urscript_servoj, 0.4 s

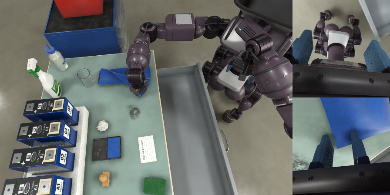R joints 112 79 -56 87 -87 101 -53, 803 -340 867, -11 1 -99, -99 3 11, 34. L joints 138 50 -44 124 119 -115 113, 528 42 1069, 0 0 -100, 0 -100 0, 94. Torso joints 30. Camera 1166 64 1763, -35 -35 -87, -64 76 -5
servoj([1.9610, 1.3757, -0.9813, 1.5151, -1.5257, 1.7640, -0.9230]) # right
rq_move(163) # right
servoj([2.4163, 0.8783, -0.7614, 2.1676, 2.0750, -2.0077, 1.9773]) # left
rq_move(0) # left
set_torso([0.030])

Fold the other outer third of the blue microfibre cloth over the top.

servoj([1.9526, 1.3734, -0.9832, 1.5115, -1.5311, 1.7535, -0.9274]) # right
servoj([2.4161, 0.8779, -0.7620, 2.1662, 2.0742, -2.0082, 1.9762]) # left
